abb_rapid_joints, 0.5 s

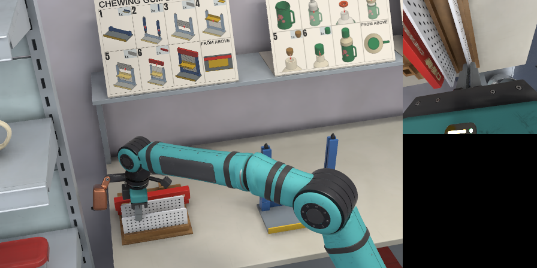R joints -70 26 75 3 75 -44, 348 817 89, -3 8 -100, -92 -39 0, 4. Camera -787 334 1168, 81 20 -55, 21 -98 -4
MoveAbsJ [-69.8,25.9,74.9,3.4,75.2,-44.0], vmax, fine, tool0;
g_MoveTo 4.3;

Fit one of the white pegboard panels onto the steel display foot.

MoveAbsJ [-69.8,25.4,71.3,3.3,79.3,-43.8], vmax, fine, tool0;
g_MoveTo 0.3;
